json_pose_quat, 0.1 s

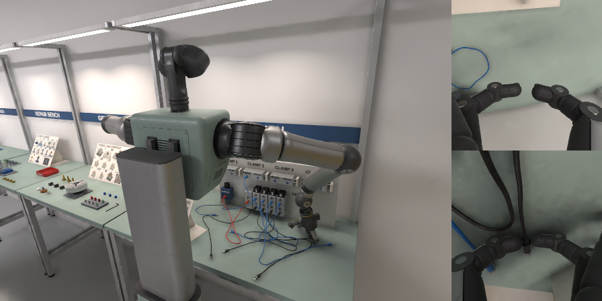R 476 -383 1, 20 -17 -97, 79 61 5, 10, tips 0 -14 128, 23 100 132, 0 14 131, -23 103 129. L 459 432 202, 7 -2 -100, 33 94 0, 11, tips 0 15 129, 23 -103 129, 0 -14 130, -23 -103 129. Base. Camera -587 -534 793, 83 47 -31, 48 -87 -5
{"right": {"position": [0.476, -0.383, 0.001], "rotation": [0.127, 0.438, 0.889, -0.035], "gripper": 0.010, "thumb": [0.000, -0.014, 0.128], "index": [0.023, 0.100, 0.132], "middle": [0.000, 0.014, 0.131], "ring": [-0.023, 0.103, 0.129]}, "left": {"position": [0.459, 0.432, 0.202], "rotation": [0.035, 0.168, 0.985, -0.006], "gripper": 0.011, "thumb": [0.000, 0.015, 0.129], "index": [0.023, -0.103, 0.129], "middle": [0.000, -0.014, 0.130], "ring": [-0.023, -0.103, 0.129]}, "base": [0.000, 0.000, 0.000]}

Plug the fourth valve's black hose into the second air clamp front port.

{"right": {"position": [0.476, -0.382, -0.004], "rotation": [0.126, 0.438, 0.889, -0.036], "thumb": [0.000, -0.014, 0.129], "index": [0.023, 0.102, 0.129], "middle": [0.000, 0.012, 0.131]}, "left": {"gripper": 0.012, "middle": [0.000, -0.014, 0.131]}}
